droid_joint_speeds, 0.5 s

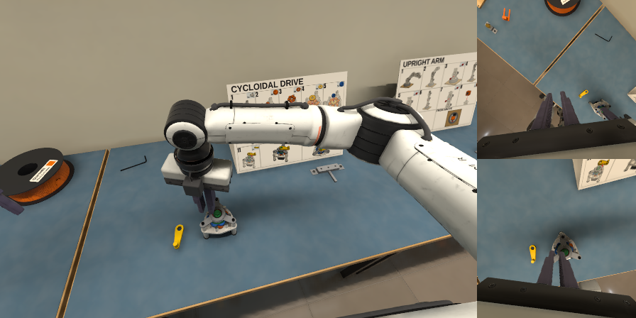R joints 78 8 -86 93 78 -92 -78, 403 31 118, 0 0 -100, -30 -95 0, 13. L joints 110 73 -84 125 -70 107 -71, 330 311 305, 0 0 -100, 82 -58 0, 21. Torso joints 385. Base. Head -9 48. Camera 148 -12 573, 66 -10 -74, -15 -99 0

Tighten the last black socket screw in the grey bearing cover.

[0.08, -0.05, -0.10, 0.06, 0.07, 0.07, -1.55, 0.90, 0.00, 0.00, 0.00, 0.00, 0.00, 0.00, 0.00, 0.84, 0.000, 0.000, 0.000, 0.000, 0.00, 0.00]
